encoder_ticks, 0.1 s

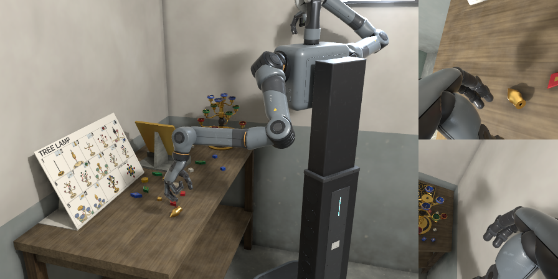R joints 25 94 28 128 104 -97 40, 422 -290 643, 0 1 -100, 99 16 1, 58, tips 17 10 123, 27 84 124, 6 84 124, -13 40 66. L joints -48 20 38 115 30 -81 49, 86 594 116, -12 -39 -91, -6 -91 40, 55, tips 17 -11 124, 27 -83 125, 6 -83 125, -13 -40 67. Torso joints 829. Base. Camera -1132 1182 810, 81 -48 -34, -51 -86 -2
2338,3115,2362,3502,3232,942,2506,58,17,10,123,27,84,124,6,84,124,-13,40,66,1504,2272,2476,3355,2390,1122,2611,55,17,-11,124,27,-83,125,6,-83,125,-13,-40,67,829,0,0,2048

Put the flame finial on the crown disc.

2339,3118,2358,3501,3232,945,2506,57,17,10,123,27,83,124,6,84,124,-13,40,66,1532,2286,2460,3325,2377,1125,2620,46,17,-20,124,27,-80,125,6,-79,125,-13,-40,66,829,0,0,2048
